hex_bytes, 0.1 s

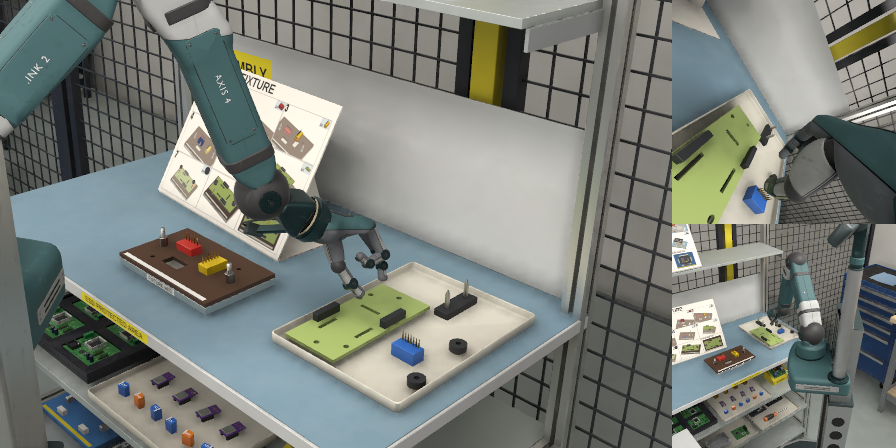R 59 647 1182, 39 91 -11, 71 -22 67, 20, tips 15 22 124, 16 71 126, 6 43 74. Base. Camera 1608, 1 42 91, 100 -1 0

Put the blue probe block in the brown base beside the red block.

74D8168838D18127A9CBB800800800800800800800800800800800800
